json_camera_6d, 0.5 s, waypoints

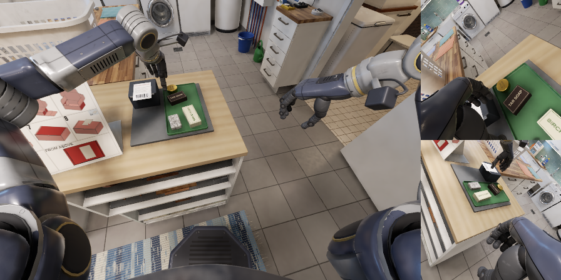R 229 -57 424, 0 58 81, -75 -54 39, 42, tips 15 19 124, 21 76 125, 4 75 125, -13 75 121, -27 78 109. L -175 -226 596, 0 58 81, 21 79 -57, 65, tips 15 -6 124, 21 -87 125, 4 -87 125, -12 -88 121, -27 -89 109. Base. Head 0 54. Camera 1424, 0 -58 -81
{"right": {"position": [0.229, -0.057, 0.424], "rotation": [-0.665, 0.607, -0.435, -0.747, -0.540, 0.388], "gripper": 0.042, "thumb": [0.015, 0.019, 0.124], "index": [0.021, 0.076, 0.125], "middle": [0.004, 0.075, 0.125], "ring": [-0.013, 0.075, 0.121], "little": [-0.027, 0.078, 0.109]}, "left": {"position": [-0.175, -0.226, 0.596], "rotation": [0.978, -0.171, 0.119, 0.209, 0.793, -0.572], "gripper": 0.065, "thumb": [0.015, -0.006, 0.124], "index": [0.021, -0.087, 0.125], "middle": [0.004, -0.087, 0.125], "ring": [-0.012, -0.088, 0.121], "little": [-0.027, -0.089, 0.109]}, "base": [0.000, 0.000, 0.000], "head": [-0.001, 0.947]}

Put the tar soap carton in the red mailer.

{"right": {"position": [0.230, -0.057, 0.424], "rotation": [-0.665, 0.607, -0.436, -0.747, -0.540, 0.388], "gripper": 0.042, "thumb": [0.015, 0.019, 0.124], "index": [0.021, 0.075, 0.125], "middle": [0.004, 0.075, 0.125], "ring": [-0.013, 0.075, 0.121], "little": [-0.027, 0.078, 0.109]}, "left": {"position": [-0.157, -0.267, 0.664], "rotation": [0.859, -0.416, 0.300, 0.513, 0.701, -0.496], "gripper": 0.065, "thumb": [0.015, -0.007, 0.124], "index": [0.021, -0.087, 0.125], "middle": [0.004, -0.087, 0.125], "ring": [-0.012, -0.088, 0.121], "little": [-0.027, -0.090, 0.109]}, "base": [0.000, 0.000, 0.000], "head": [-0.001, 0.947]}
